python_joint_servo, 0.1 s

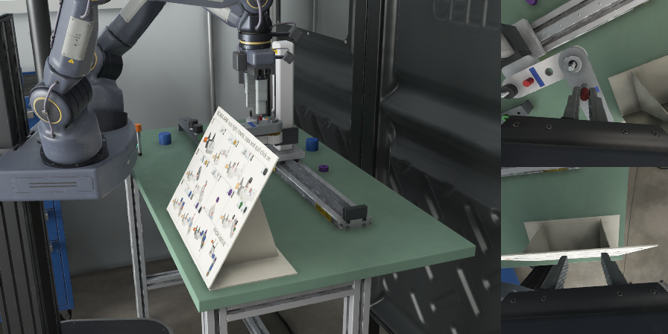R joints 19 25 22 77 -29 81 -12, 502 -318 332, 0 0 -100, 31 -95 -1, 51. L joints -21 47 8 80 -28 66 30, 513 21 227, 1 3 -100, -19 -98 -3, 12. Torso joints 581. Base. Camera 471 -1604 664, 1 94 -34, 100 -2 -2
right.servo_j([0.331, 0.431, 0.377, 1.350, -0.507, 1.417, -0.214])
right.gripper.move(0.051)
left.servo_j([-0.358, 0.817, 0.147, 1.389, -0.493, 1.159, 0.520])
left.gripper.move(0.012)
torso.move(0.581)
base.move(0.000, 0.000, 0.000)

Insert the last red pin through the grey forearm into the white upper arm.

left.servo_j([-0.356, 0.822, 0.144, 1.399, -0.495, 1.145, 0.524])
left.gripper.move(0.006)
